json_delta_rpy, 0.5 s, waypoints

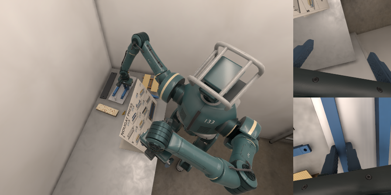R 81 -602 38, 0 0 -100, 37 -93 0, 17. L 415 -27 455, 0 0 -100, 0 100 0, 110. Base. Camera 549 47 1073, -41 -37 -83, -67 74 0

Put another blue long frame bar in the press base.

{"right": {"rotation": {"roll": 0.2, "pitch": 0.5, "yaw": 0.7}, "grip": 0.29}, "left": {"position": {"x": 0.0, "y": -0.7, "z": -0.1}}, "base": {"forward": 0.1, "left": -0.4, "turn_left": 0.0}}
